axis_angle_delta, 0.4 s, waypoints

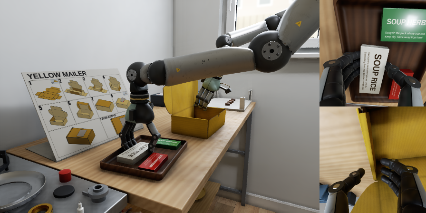R 622 -82 925, 36 0 -93, -1 100 0, 36, tips 0 -27 145, 23 26 146, 0 26 147, -23 26 146. L 622 399 865, -1 0 -100, -98 -18 1, 51, tips 0 35 145, 23 -33 146, 0 -34 147, -23 -35 147. Base. Camera 173 924 1138, 57 -80 -20, -82 -58 -1

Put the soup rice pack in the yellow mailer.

right position: -1.5 -0.6 3.4; rotation: -0.23 0.02 0.97 11.5; gripper: 3.5; thumb: 0.0 -0.1 0.0; index: 0.0 0.0 0.0; middle: 0.0 0.0 0.0; ring: 0.0 0.0 0.0
left position: 0.0 0.0 0.0; gripper: 3.7; thumb: 0.0 -1.5 -0.3; index: 0.0 0.8 -0.1; middle: 0.0 0.9 -0.1; ring: 0.0 0.9 -0.1
base: 0.0 0.0 0.0
